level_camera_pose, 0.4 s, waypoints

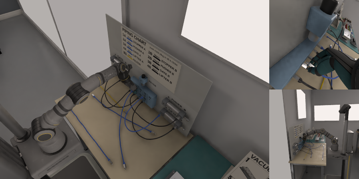R -5 937 811, 3 93 36, 65 26 -71, 9, tips 11 29 105, 18 49 105, 4 51 105. Base. Camera 1058, 0 75 66, 100 -1 0
R499734453503593536565526429009t500500500i500500500m500500500 B500500500

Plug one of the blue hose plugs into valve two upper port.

R500734454503593536565526429000t503513496i499493498m500494497
